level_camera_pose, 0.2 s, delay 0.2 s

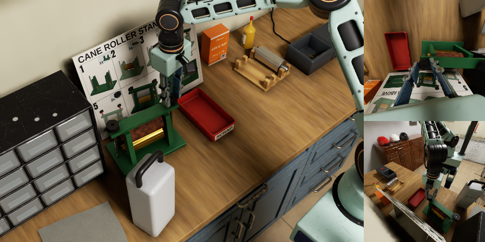R -18 872 807, 0 100 0, -64 0 -76, 34. Base. Camera 1876, 1 77 63, 100 -1 0
R496718452500600500436500424034 B500500500

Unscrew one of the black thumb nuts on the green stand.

R495717452500600500442500418001
